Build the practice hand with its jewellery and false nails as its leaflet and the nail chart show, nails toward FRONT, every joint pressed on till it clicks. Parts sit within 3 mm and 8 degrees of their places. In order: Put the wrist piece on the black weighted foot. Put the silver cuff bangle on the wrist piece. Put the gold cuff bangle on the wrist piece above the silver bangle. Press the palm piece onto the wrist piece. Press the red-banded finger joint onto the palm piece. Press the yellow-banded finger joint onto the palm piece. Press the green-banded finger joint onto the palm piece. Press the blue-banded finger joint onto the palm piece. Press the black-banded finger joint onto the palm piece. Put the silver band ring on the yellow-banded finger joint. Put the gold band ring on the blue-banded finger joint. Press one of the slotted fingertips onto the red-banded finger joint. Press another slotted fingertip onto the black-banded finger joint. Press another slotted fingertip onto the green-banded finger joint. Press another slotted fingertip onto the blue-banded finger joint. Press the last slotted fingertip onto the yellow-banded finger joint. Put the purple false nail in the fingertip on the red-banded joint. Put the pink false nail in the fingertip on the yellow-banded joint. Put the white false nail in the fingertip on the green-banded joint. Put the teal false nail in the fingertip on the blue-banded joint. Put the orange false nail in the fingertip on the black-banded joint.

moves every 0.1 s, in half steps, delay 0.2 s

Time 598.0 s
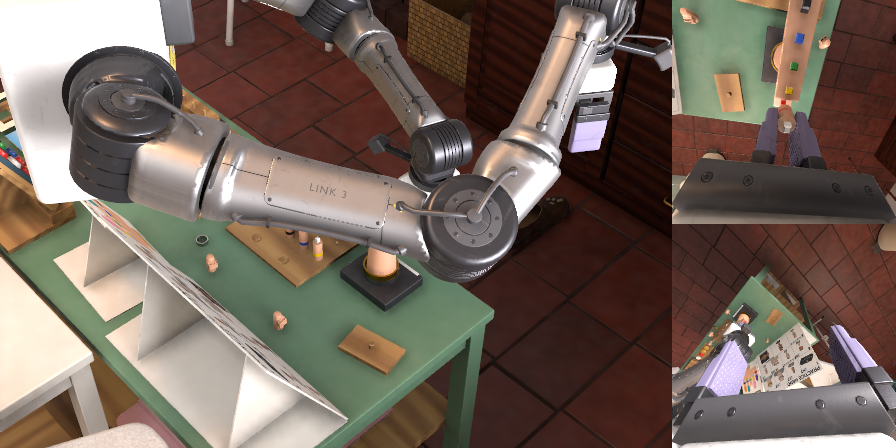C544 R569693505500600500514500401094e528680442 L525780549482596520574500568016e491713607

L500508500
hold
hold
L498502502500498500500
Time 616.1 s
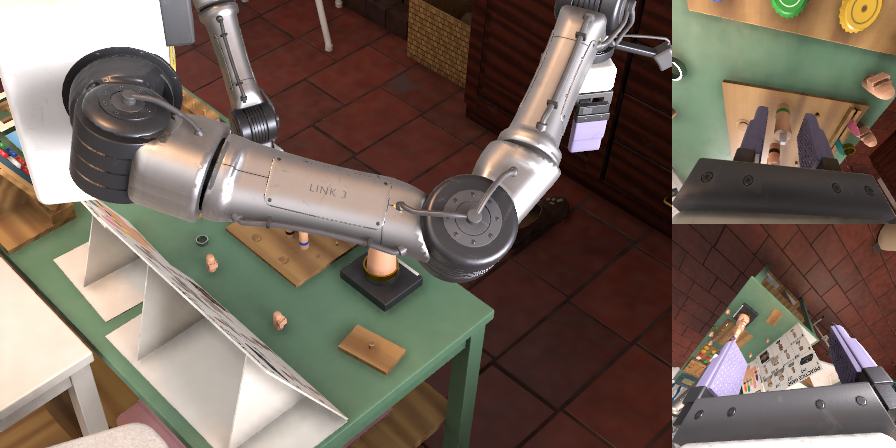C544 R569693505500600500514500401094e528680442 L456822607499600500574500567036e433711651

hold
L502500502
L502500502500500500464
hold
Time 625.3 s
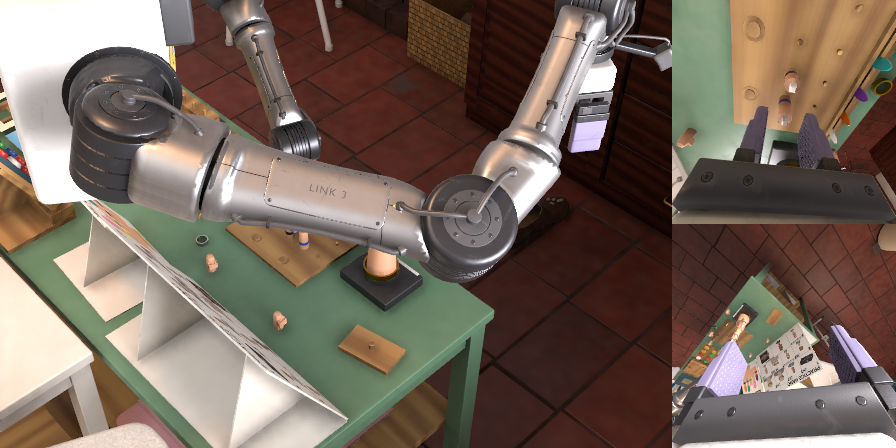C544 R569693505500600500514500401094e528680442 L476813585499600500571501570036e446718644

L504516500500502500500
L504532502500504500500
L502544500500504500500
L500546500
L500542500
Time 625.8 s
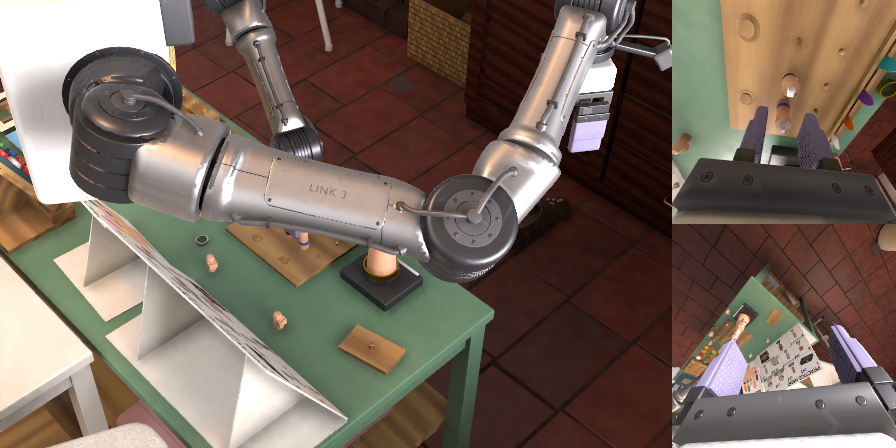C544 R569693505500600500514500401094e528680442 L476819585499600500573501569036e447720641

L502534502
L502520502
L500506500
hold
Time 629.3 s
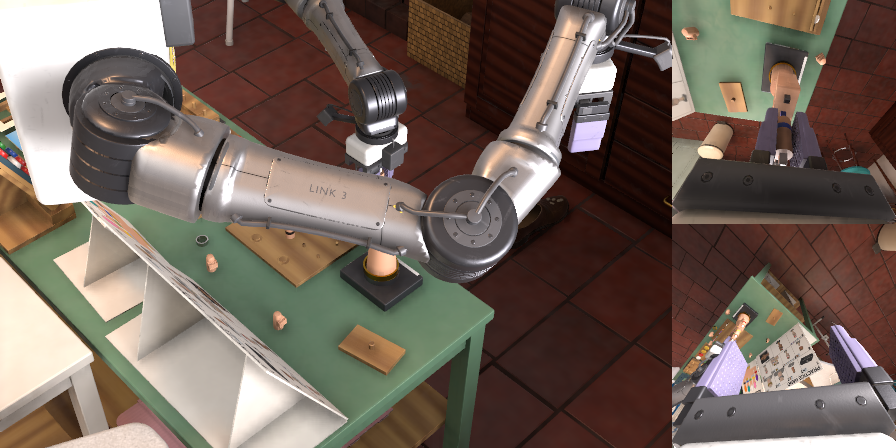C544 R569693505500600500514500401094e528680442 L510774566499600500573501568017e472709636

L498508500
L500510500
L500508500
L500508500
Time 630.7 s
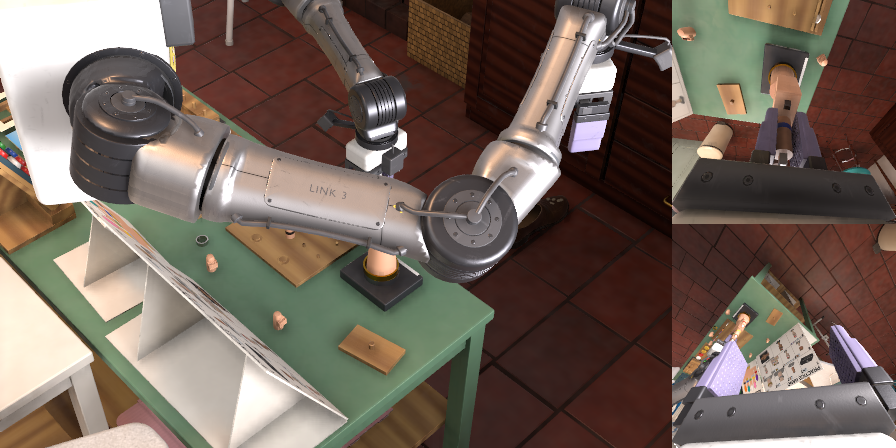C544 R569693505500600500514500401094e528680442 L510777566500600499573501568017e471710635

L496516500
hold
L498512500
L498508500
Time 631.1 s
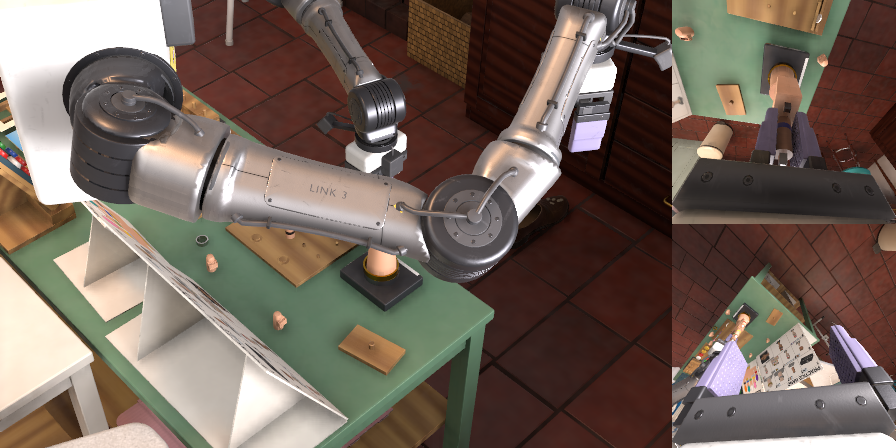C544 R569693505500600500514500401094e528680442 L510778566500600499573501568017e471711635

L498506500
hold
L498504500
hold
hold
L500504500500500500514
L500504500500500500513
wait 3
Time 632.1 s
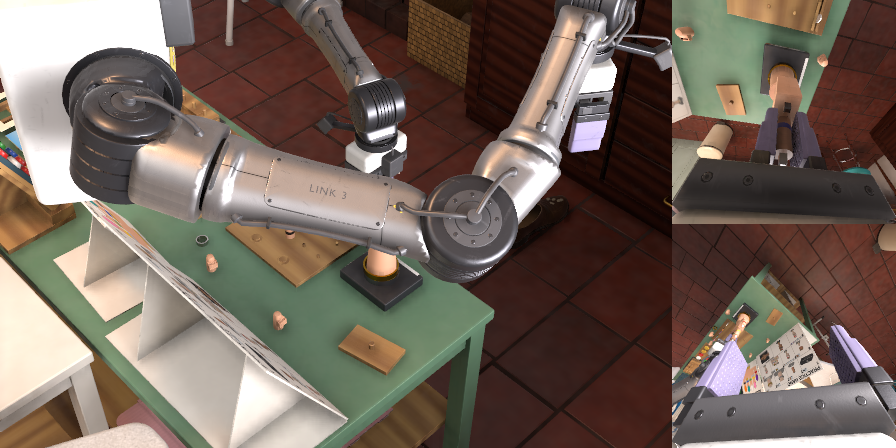C544 R569693505500600500514500401094e528680442 L510778566500600500573500568021e471711635

hold
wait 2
L498474500
L498450500500500500506
L498440504
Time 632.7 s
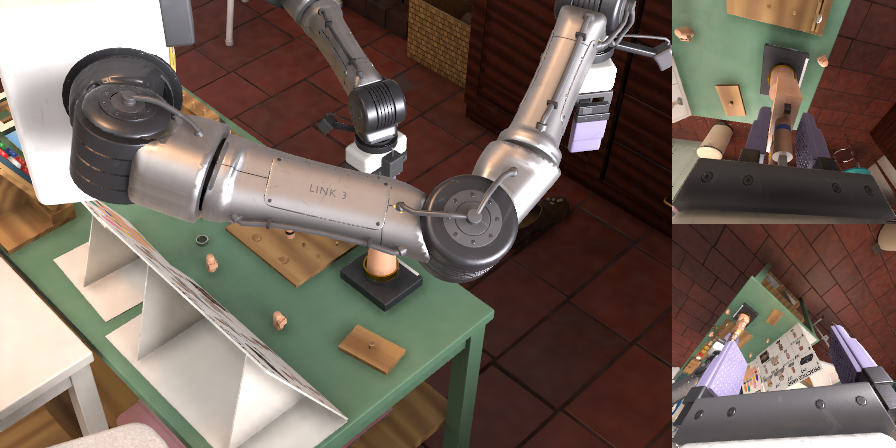C544 R569693505500600500514500401094e528680442 L510778566500600500573501568030e471710635

L493448507
L474476519
L455510531e469490529
L442546540
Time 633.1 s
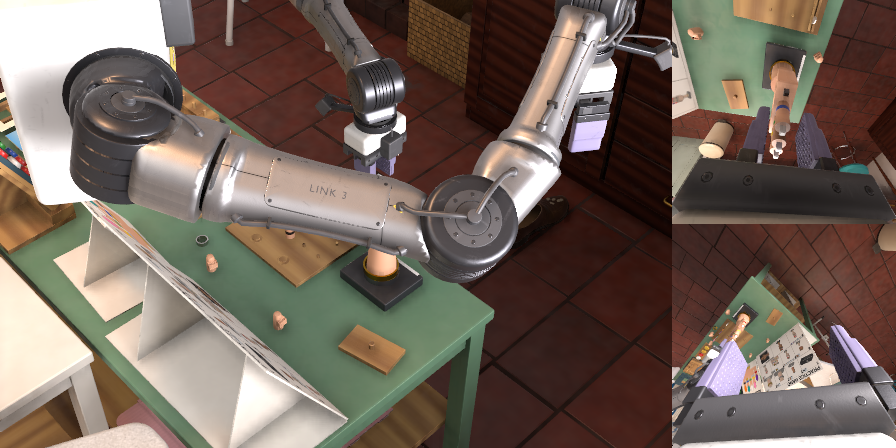C544 R569693505500600500514500401094e528680442 L509767566500600500573500568036e470706639

L436570541
L432584541
L432586543
L434586545
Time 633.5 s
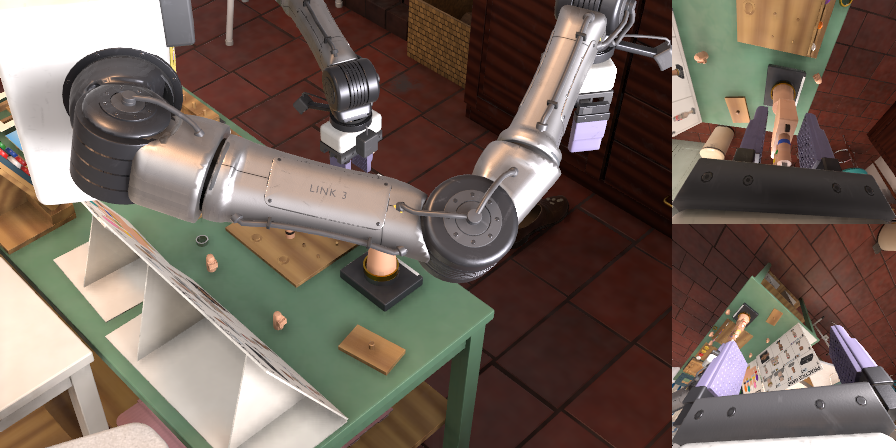C544 R569693505500600500514500401094e528680442 L496778574500600500573500568036e459708645

L434584545
L434584545
L434582545
L440578540e466510503
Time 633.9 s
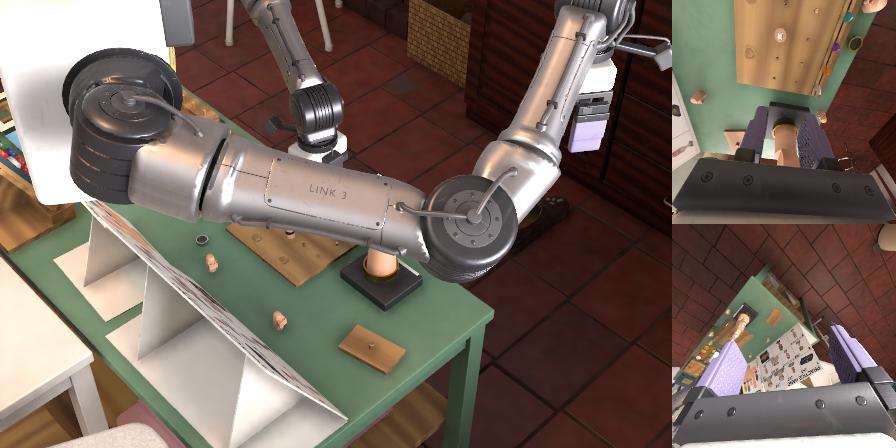C544 R569693505500600500514500401094e528680442 L482796584500600500573501568036e447711648

L449570533
L470556519
L487540507
L498520500
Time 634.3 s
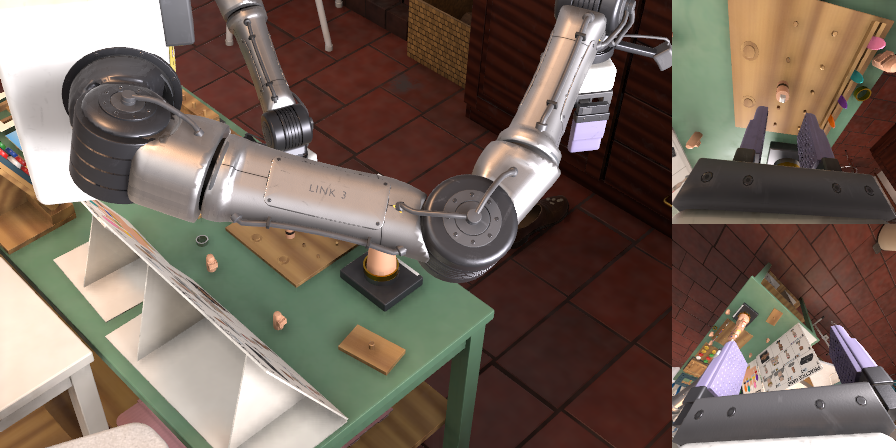C544 R569693505500600500514500401094e528680442 L470812592500600500573501568036e441714648

hold
L500500502
hold
L500502500
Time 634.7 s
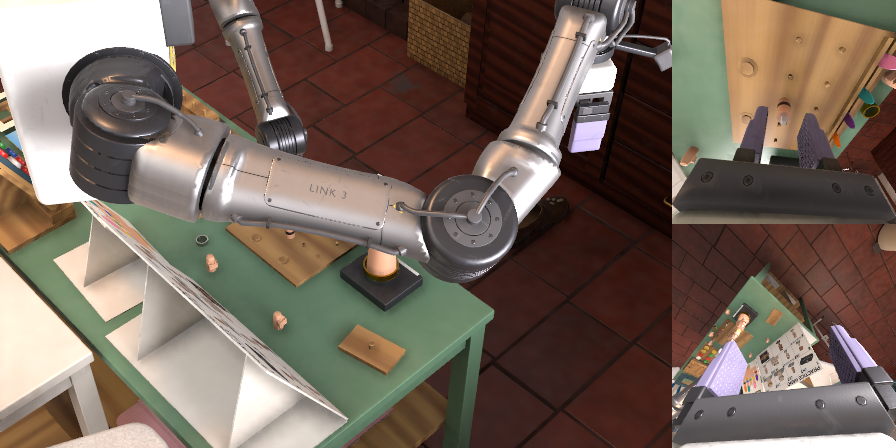C544 R569693505500600500514500401094e528680442 L469816592500600500573500568036e441715647

L502514500502502500500
L502526500
L502534498500502502500
L500534498
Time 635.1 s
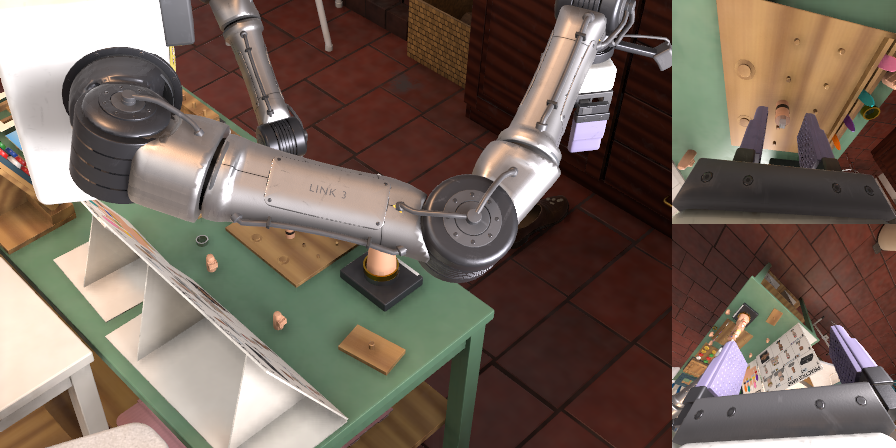C544 R569693505500600500514500401094e528680442 L470819592500600500574500568036e442717646

L498532500
L498526500
L500514500
hold
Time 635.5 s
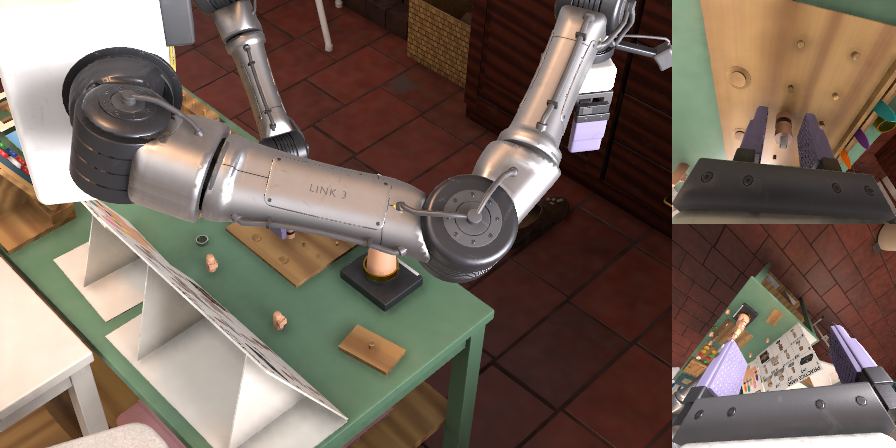C544 R569693505500600500514500401094e528680442 L469825592499600500574501567036e442720643

hold
L500500500500500500464
hold
hold
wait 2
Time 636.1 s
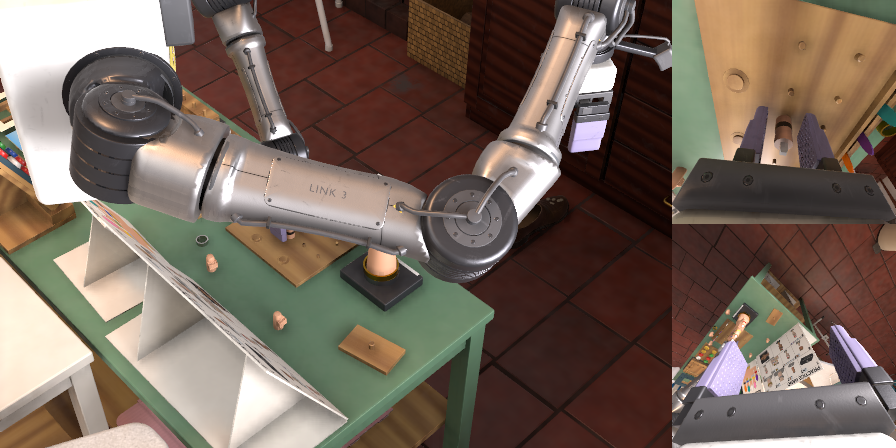C544 R569693505500600500514500401094e528680442 L470826592499600500574501567034e442721642

hold
hold
hold
hold
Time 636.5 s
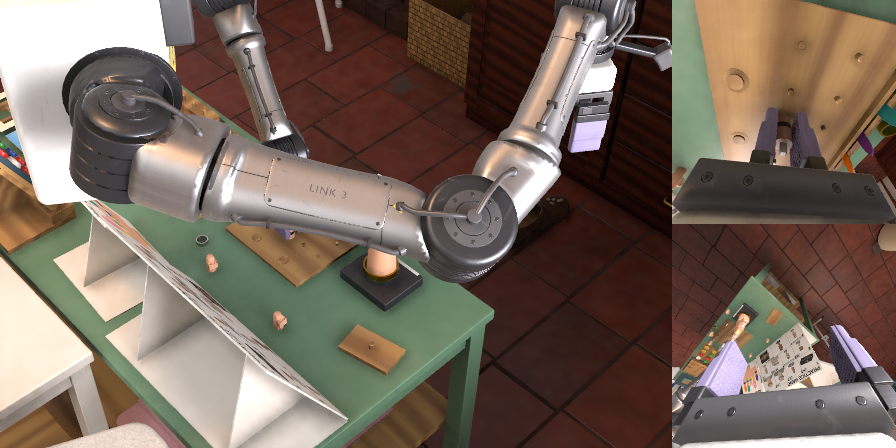C544 R569693505500600500514500401094e528680442 L470826592499600500574501567017e442721642

hold
L500486502
L502470500
L515454492
L532444481
L547426471e529476509
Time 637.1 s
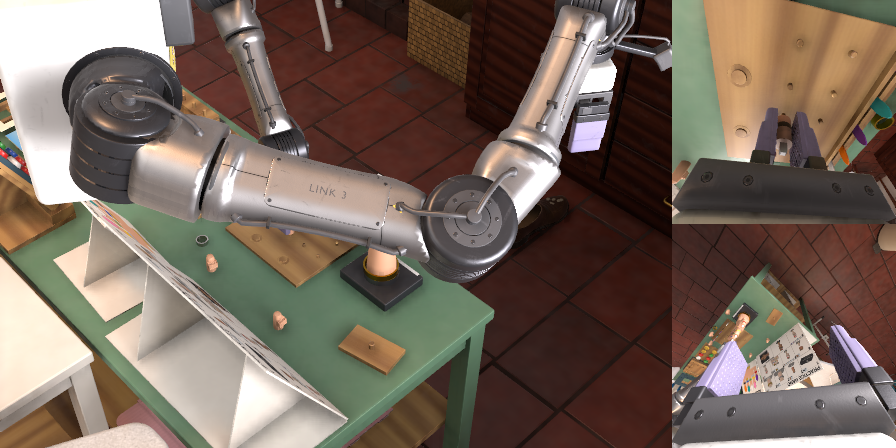C544 R569693505500600500514500401094e528680442 L471820591499600500574501567017e442718644

L557412466e537472508
L561406464e541472504
L563408462e542476500
L563406462e544478496
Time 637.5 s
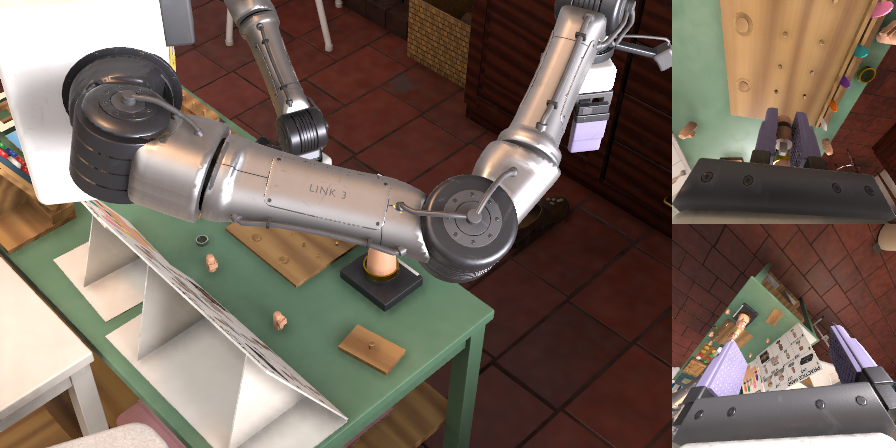C544 R569693505500600500514500401094e528680442 L482803585499600500574500567017e449713646

L563406462e548478493
L563406462
L565408461
L561422462500498500500
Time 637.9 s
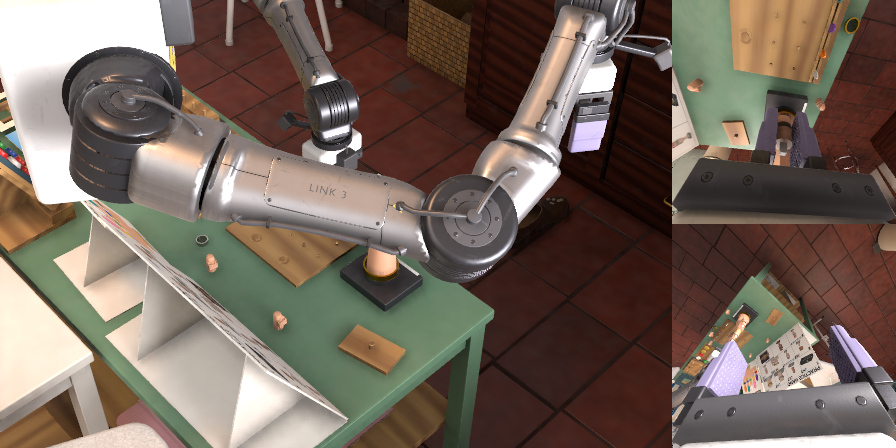C544 R569693505500600500514500401094e528680442 L495783577499600500574500567017e459708645

L553446465
L532486477
L513516491
L500522500
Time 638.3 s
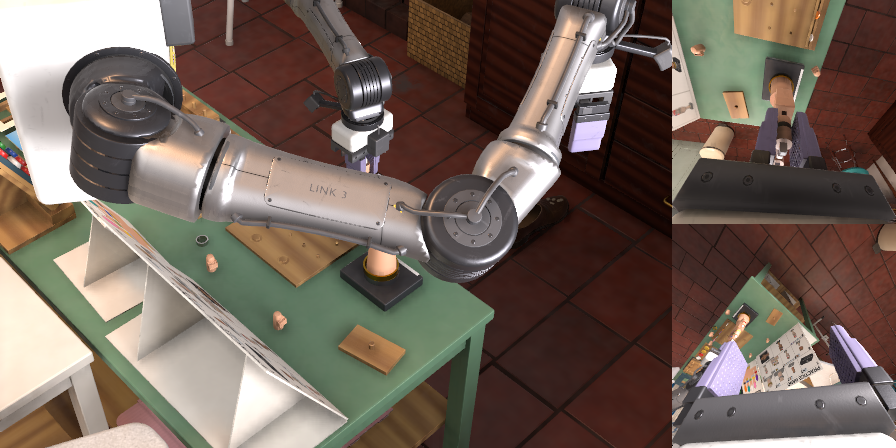C544 R570693505500600500514500401094e528680442 L506771570499600500573500568017e468706640

hold
hold
hold
L502504500
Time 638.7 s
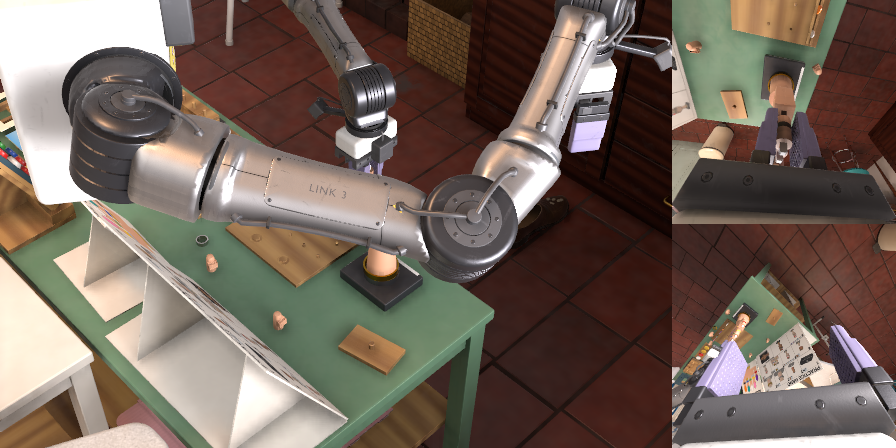C544 R569693505500600500514500401094e528680442 L506774570499600500573500568017e468707640

L502508500
L502510498500502500500
L500508498
L500508500
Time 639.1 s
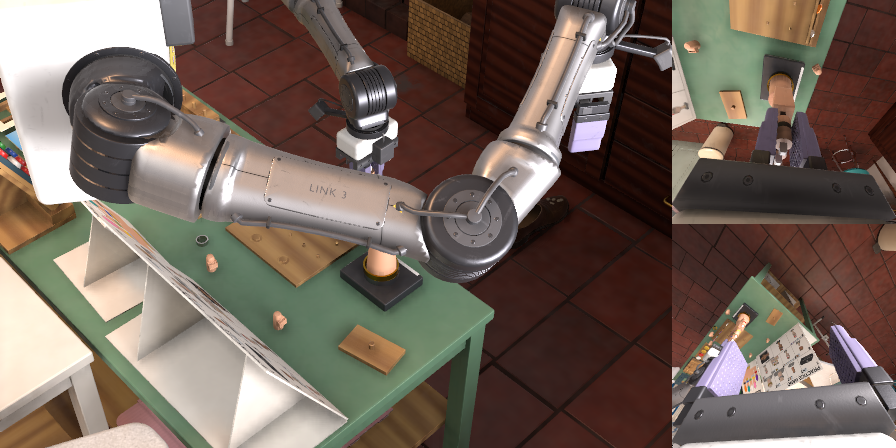C544 R569693505500600500514500401094e528680442 L507775570499600500574500568017e468708639

L500510500
hold
hold
hold
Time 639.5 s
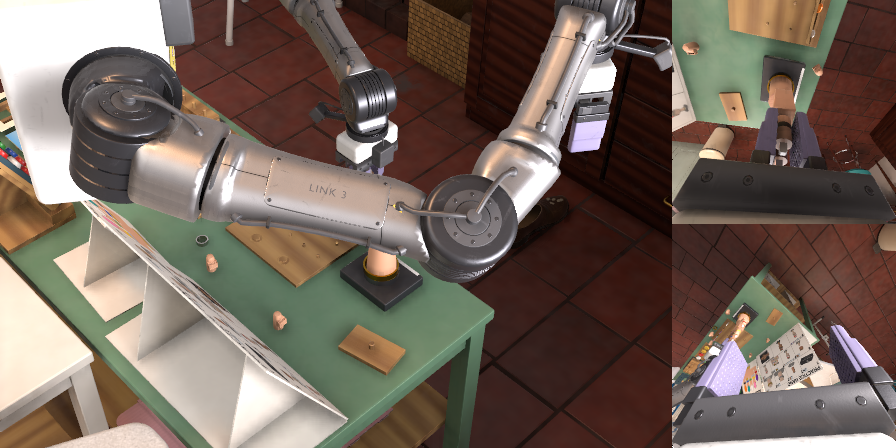C544 R569693505500600500514500401094e528680442 L506776570499600500574500567017e468708639

L502504500
L502508500
L500512500
L500514500
L500516500
L500518500
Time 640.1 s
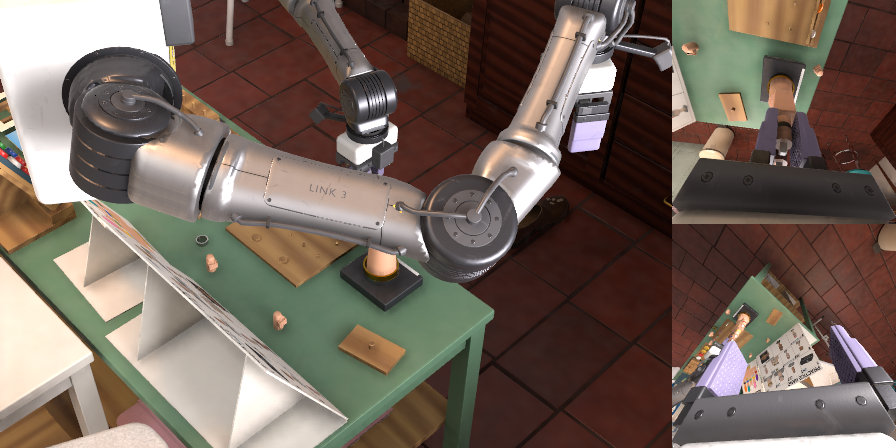C544 R569693505500600500514500401094e528680442 L506777570499600500574501567017e468709639

L500514500
hold
hold
L500508500
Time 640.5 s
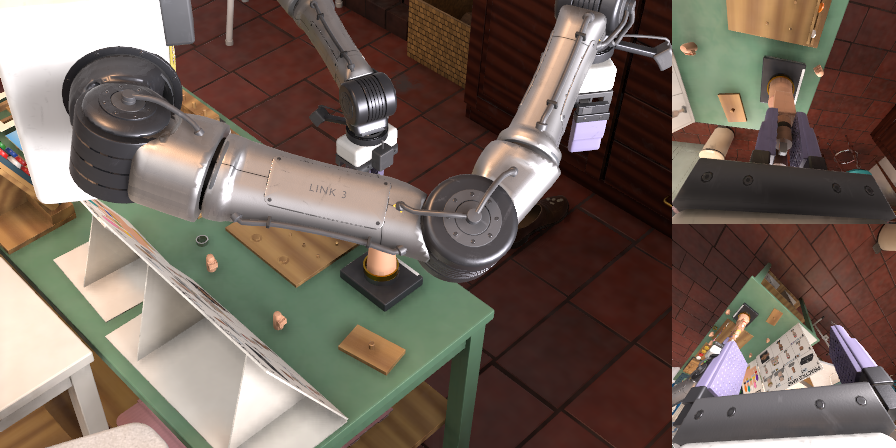C544 R569693505500600500514500401094e528680442 L506778570499600500574501567017e468709639

L500506500
L502504500
hold
hold
L500500500
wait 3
L500500500500500500514
L500500500500500500513
hold
hold
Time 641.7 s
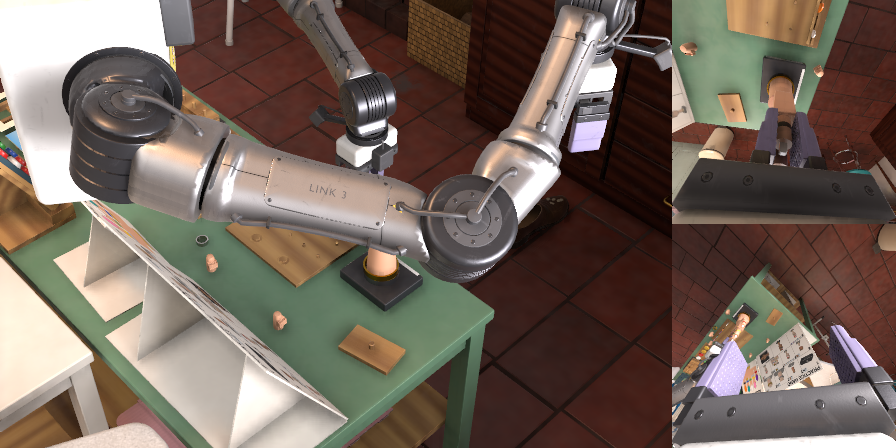C544 R569693505500600500514500401094e528680442 L506778570499600500574500567017e468709639

hold
hold
hold
hold
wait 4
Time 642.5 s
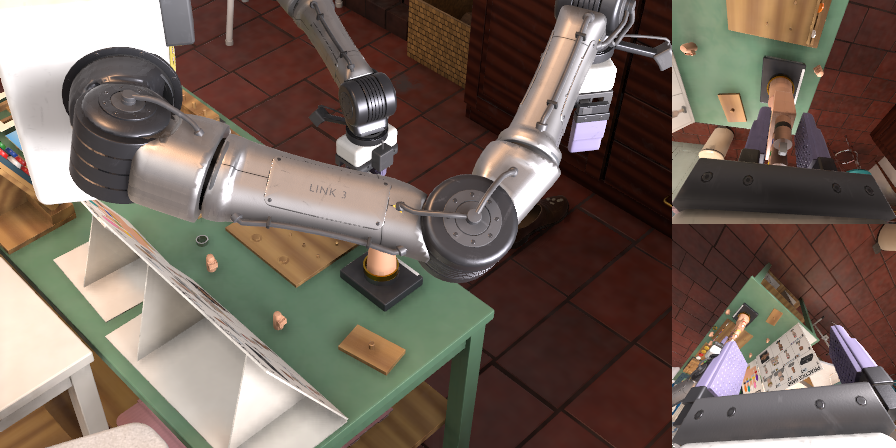C544 R569693505500600500514500401094e528680442 L506778570499600500574500567030e468709639

L500476500
L498452500500500500512
L482444506
L463452510
L447484513
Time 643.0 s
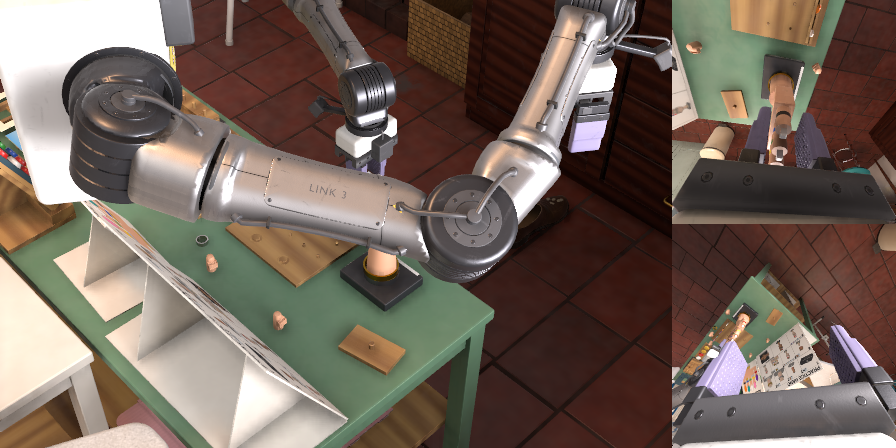C544 R570693505500600500514500401094e528680442 L505770570499600500574500567030e467706641

L437520516
L423550518
L414564521
L408570523
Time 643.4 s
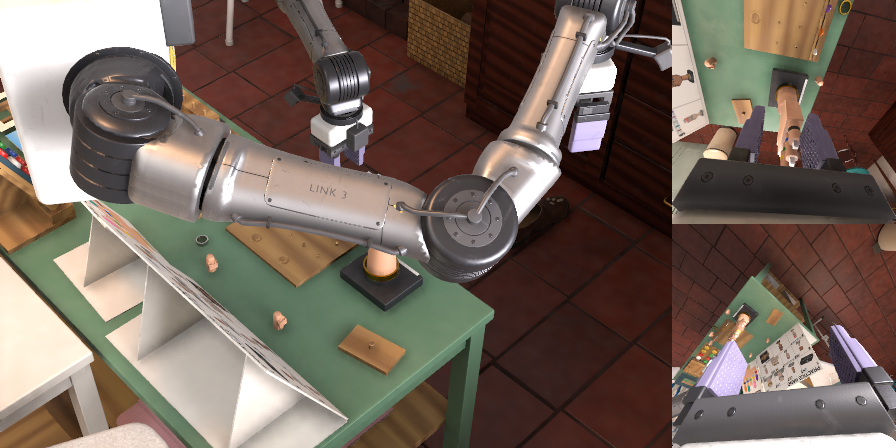C544 R569693505500600500514500401094e528680442 L492772573499600500574500567042e459706646

L408570521
L408570521e445512513
L408570521e447512511
L406570521e446514507
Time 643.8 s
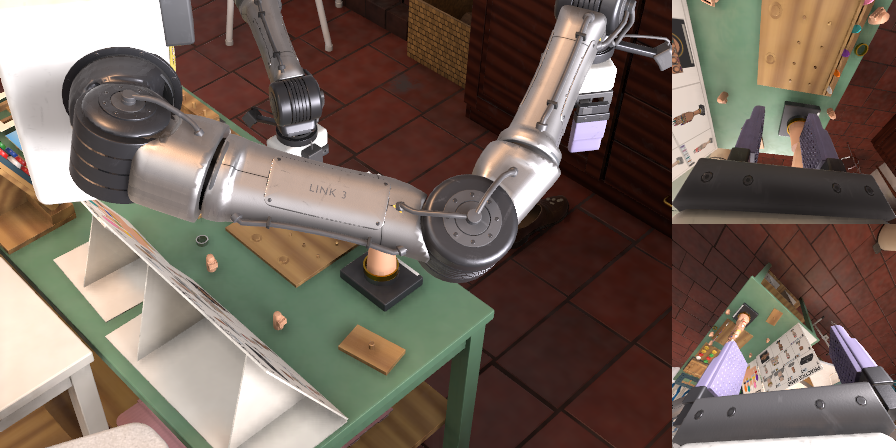C544 R569693505500600500514500401094e528680442 L472787578499600500574500567042e446710649

L404570524e444512507
L406568523e448512503
L408570523e450514501
L408570523e453516497
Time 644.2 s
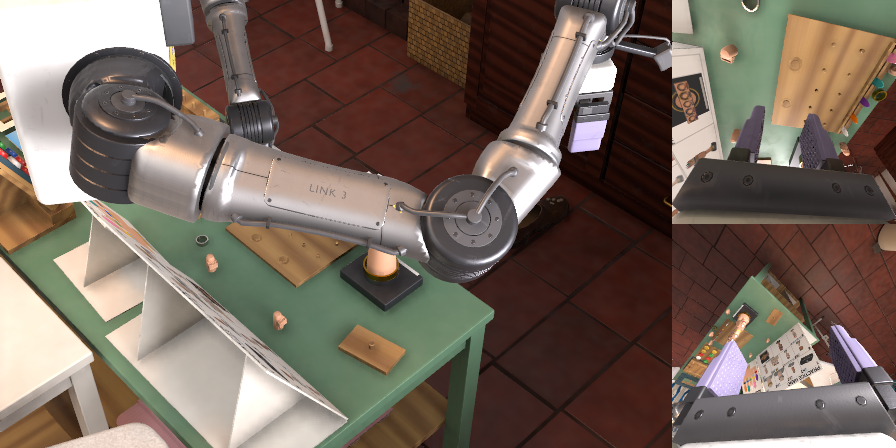C544 R569693505500600500514500401094e528680442 L452802582499600500574500567042e435713650

L408568523e455518492
L415562518e461518490
L431556515e469518489
L461546510e483518488
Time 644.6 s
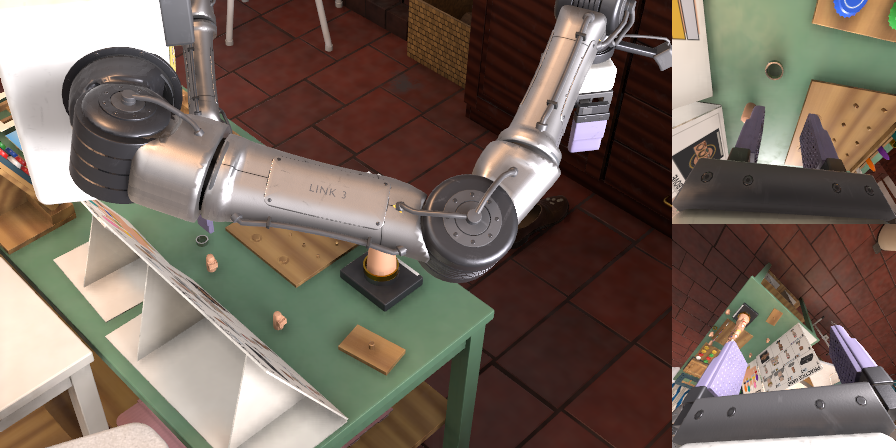C544 R569693505500600500514500401094e528680442 L433817587499600500574500567042e426717648

L484536506e495516488
L500522502
L502508500
hold
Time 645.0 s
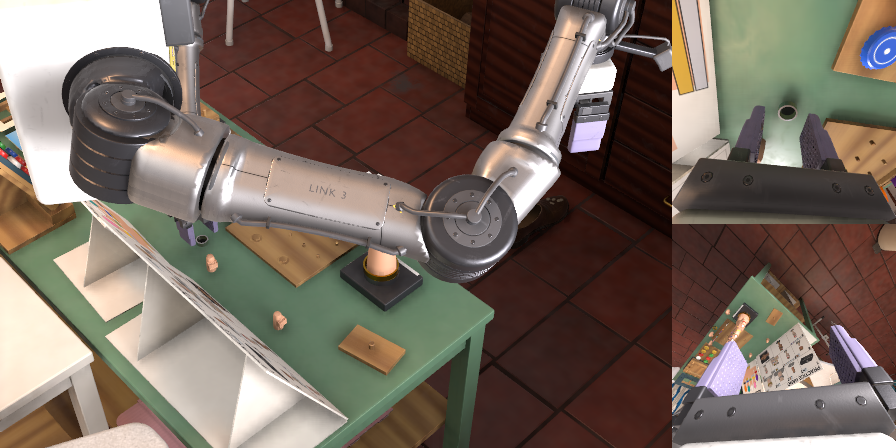C544 R569693505500600500514500401094e528680442 L428825588499600500574500567042e423720646

hold
L502510502498498498500
L505522506
L504526504
L502520500
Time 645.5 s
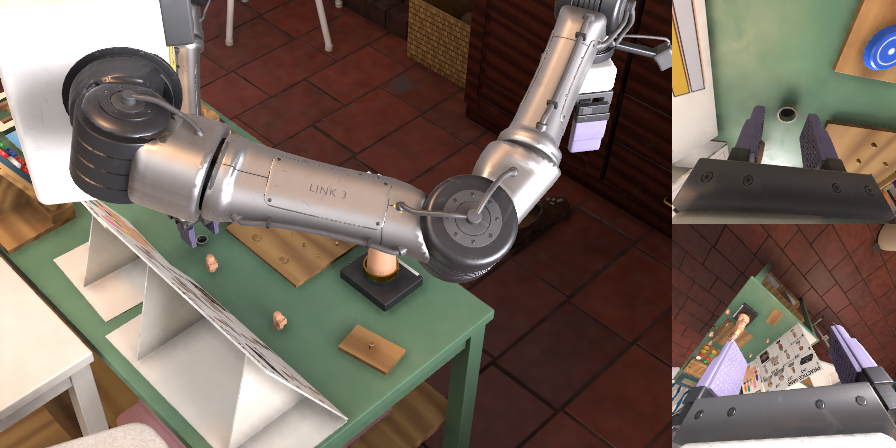C544 R569693505500600500514500401094e528680442 L428826589500600500573500568042e423721645

L500512500
hold
hold
L500498500500500500460
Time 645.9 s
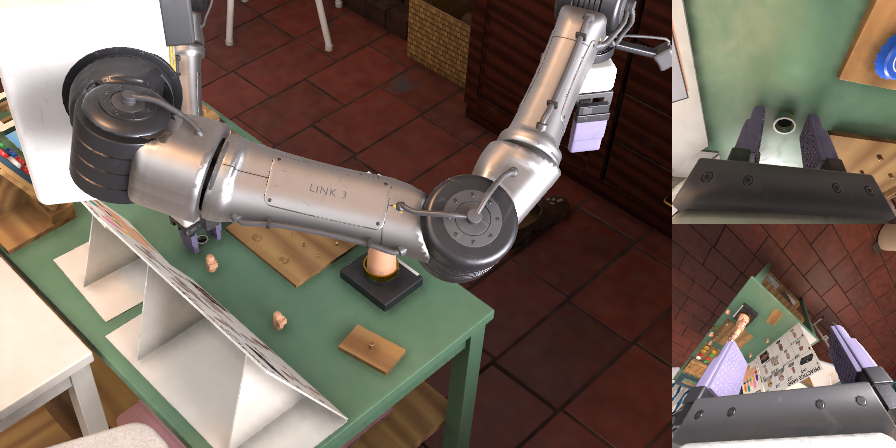C544 R569693505500600500514500401094e528680442 L428830589500600499573500568042e424722644

L500500500500500500460
L500500502500500500460
hold
L500500500500500500465
hold
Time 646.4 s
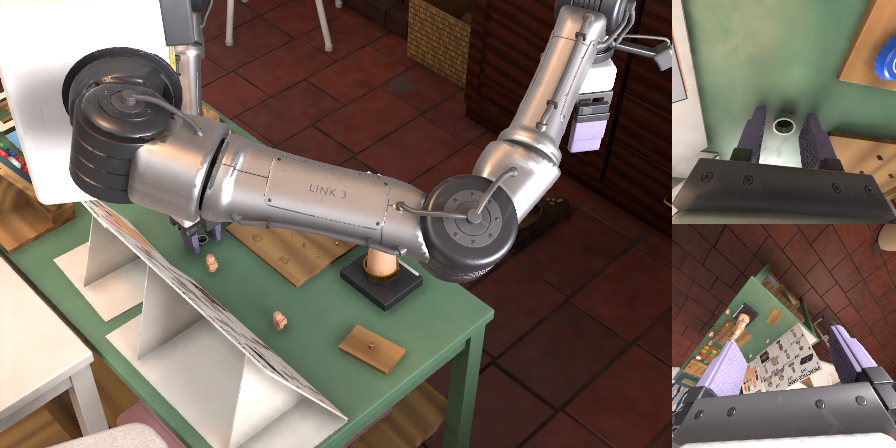C544 R569693505500600500514500401094e528680442 L429830589500600499573501568031e424722644

hold
hold
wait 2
L502484500
L508468497
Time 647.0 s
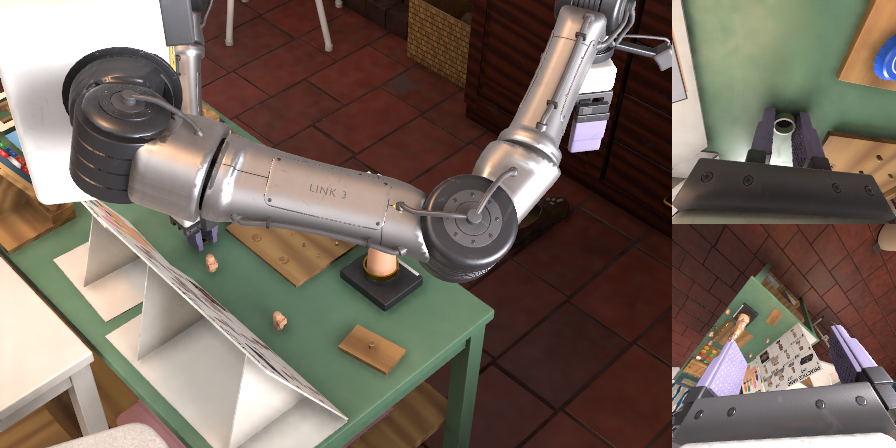C544 R569693505500600500514500401094e528680442 L429830589500600499573501568022e424722644

L531454491502500502500
L554448481504500504500
L576438472504500504500
L583430470504500504500e553486505
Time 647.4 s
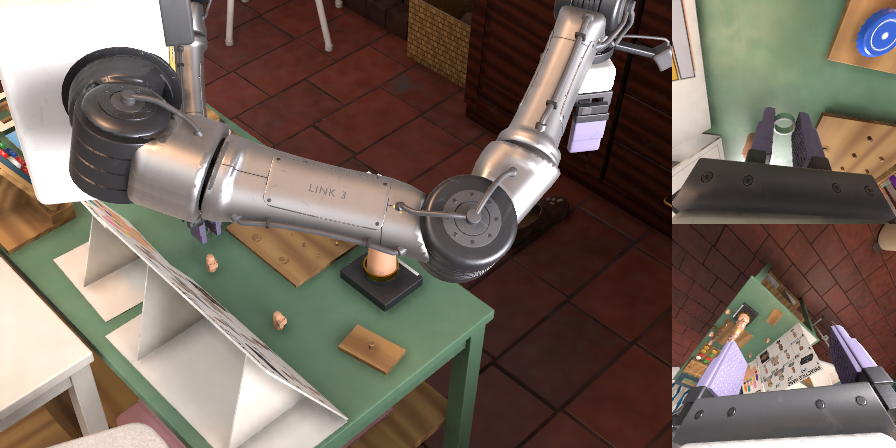C544 R569693505500600500514500401094e528680442 L435821587499600501573500568022e426719647

L585426469504500504500
L587428467504500504500
L585428465504500504500
L585428465504500504500
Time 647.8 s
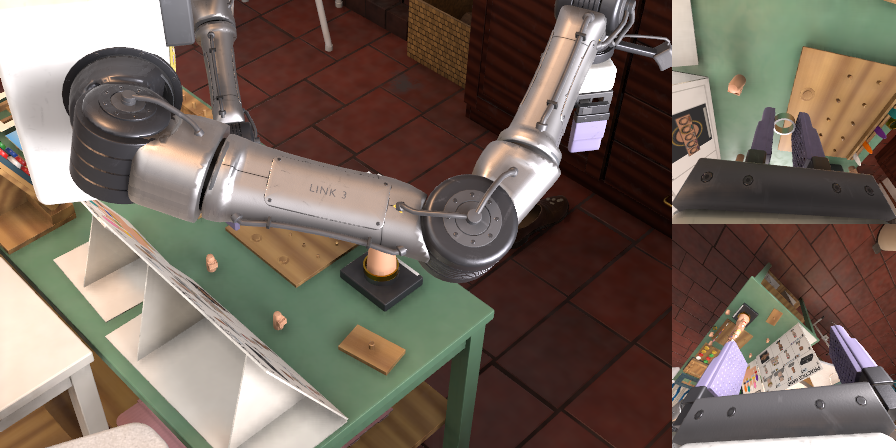C544 R569693505500600500514500401094e528680442 L453806581496600504573500568022e437717647

L585428467502500504500
L585426467502500504500e569488483
L585426467504500504500
L585426467504500504500
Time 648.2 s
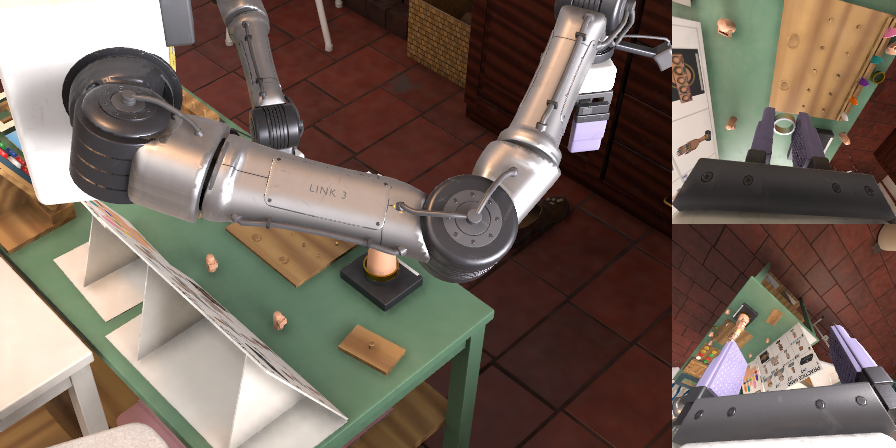C544 R569693505500600500514500401094e528680442 L470790574493600506573501568022e450715644

L585426465504500504500
L585426465504500504500
L587426465504500504500
L589428467504500504500
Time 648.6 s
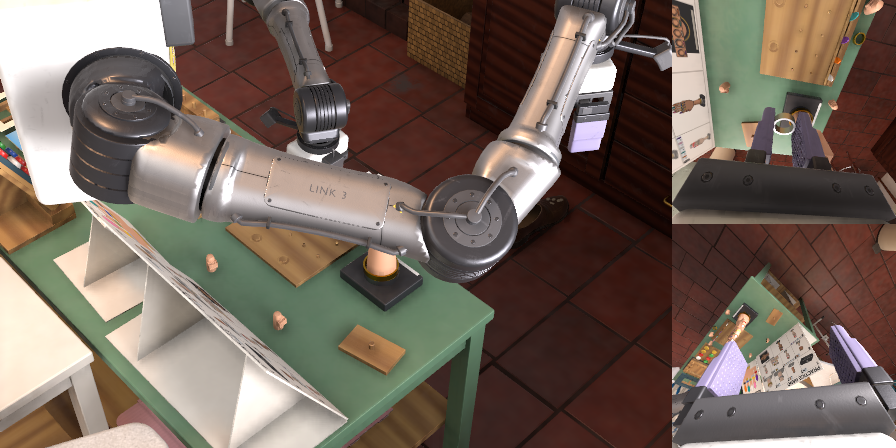C544 R569693505500600500514500401094e528680442 L489774567491599509573500568022e465712638

L591442467505500506500
L595460464505500506500
L593482465504500504500
L581502470504500502500e551490445
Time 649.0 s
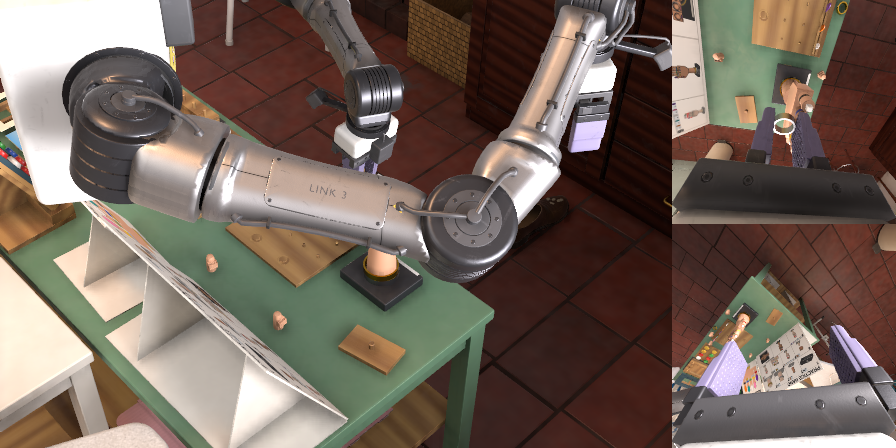C544 R569693505500600500514500401094e528680442 L508762560487598513573501568022e480708628

L550520481
L521528492
L502522500
hold
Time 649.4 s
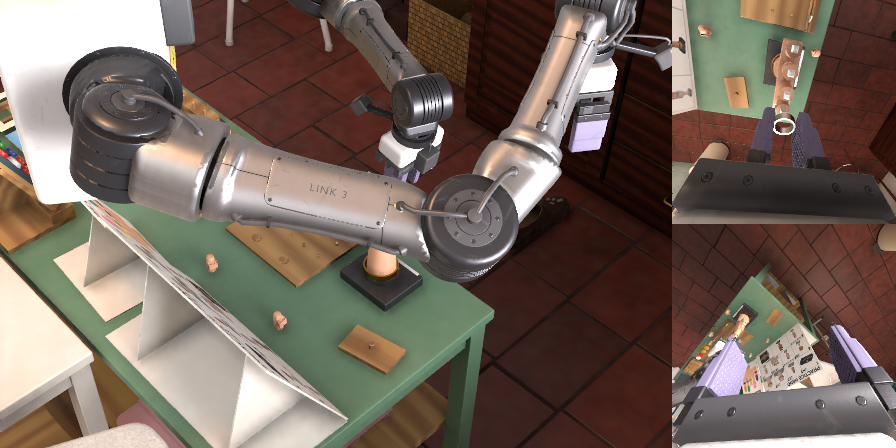C544 R570693505500600500514500401094e528680442 L520764555486598514573501568022e487708620

L500500500
hold
hold
hold
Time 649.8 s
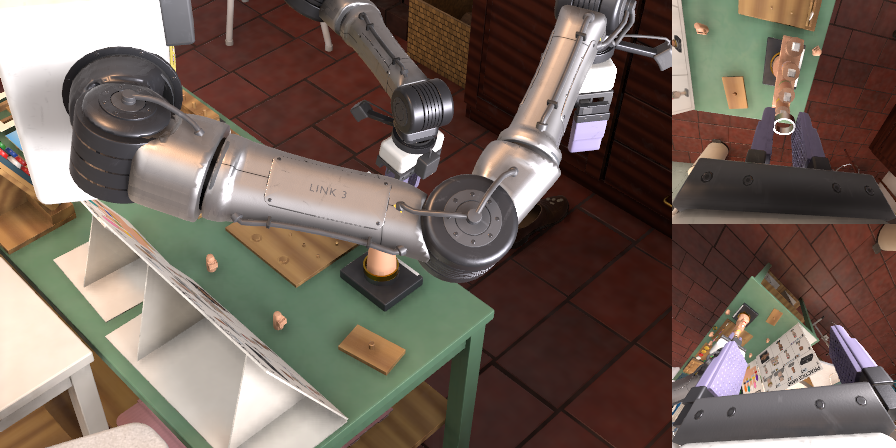C544 R569693505500600500514500401094e528680442 L520765555486598514573500568022e487709620

L500508500
L500514500500502502500
L500516498
L500514498
L500510500
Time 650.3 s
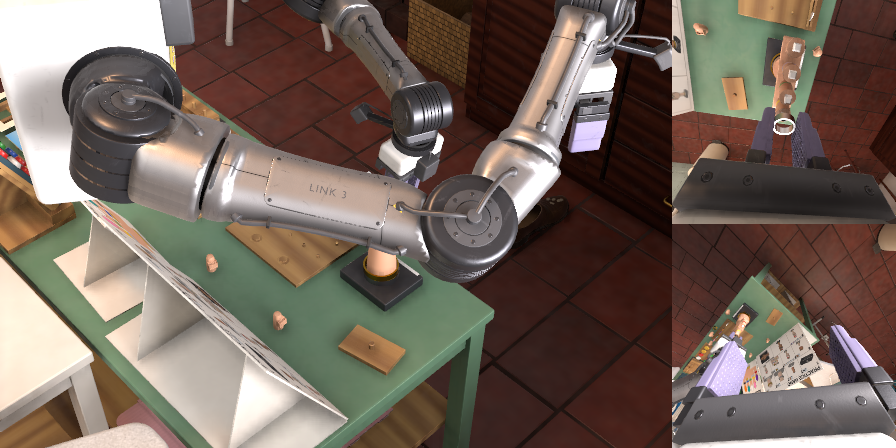C544 R569693505500600500514500401094e528680442 L520767555485598515574501567022e487709619

hold
L500500500
hold
hold
hold
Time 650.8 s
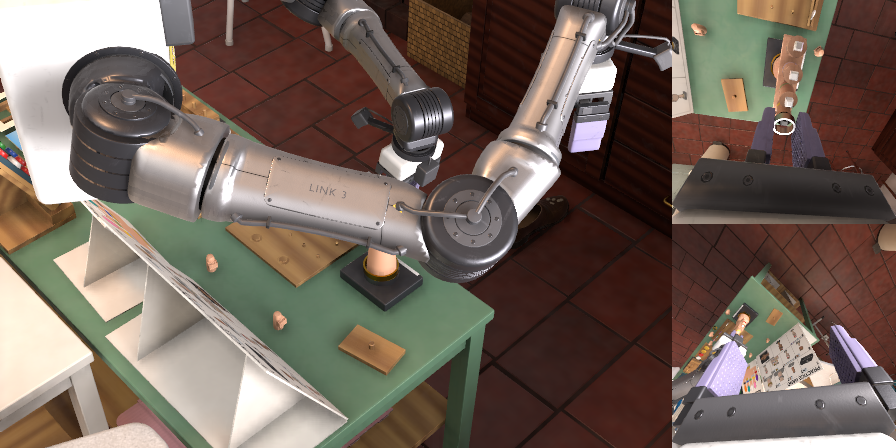C544 R569693505500600500514500401094e528680442 L520769555485598515574501567022e486710619

L500500498502500498500
L500502498
L500504500500500500500
L500504502
L498504502
